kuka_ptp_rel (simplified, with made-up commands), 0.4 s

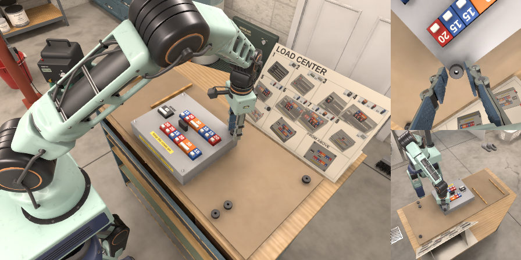R joints 31 49 34 93 -34 49 -138, 563 -69 95, 0 0 -100, 43 90 0, 36. Torso joints 426. Base. Camera 80 -432 774, 43 50 -75, 75 -66 -1

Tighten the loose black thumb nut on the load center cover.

PTP_REL {A1 -0.80, A2 -0.33, A3 -1.19, A4 -0.07, A5 1.07, A6 -0.29, A7 3.86}
GRIP(13.5)
